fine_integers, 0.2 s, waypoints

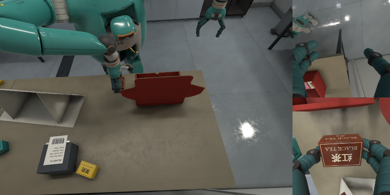R 300 -138 917, 0 0 -100, 85 -52 0, 63, tips 0 -40 145, 12 40 146, -12 40 146. L 308 425 971, 0 0 -100, 70 72 0, 88, tips 0 53 145, 12 -52 147, -12 -52 147. Base. Camera 742 -234 1491, -45 25 -86, 53 85 -4
29998,-13795,91673,-27398,-15366,1,6323,0,-4024,14516,1151,4012,14638,-1152,4006,14646,30776,42544,97127,-11827,-29097,47,8768,0,5297,14546,1152,-5177,14652,-1151,-5186,14674,0,0,0

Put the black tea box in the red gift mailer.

32650,-5449,91474,-27258,-15554,-2,4865,0,-1991,14144,1151,2328,14363,-1152,2321,14384,30751,42497,97268,-11867,-29104,14,8814,0,5281,14542,1151,-5212,14650,-1151,-5221,14672,6,-33,3
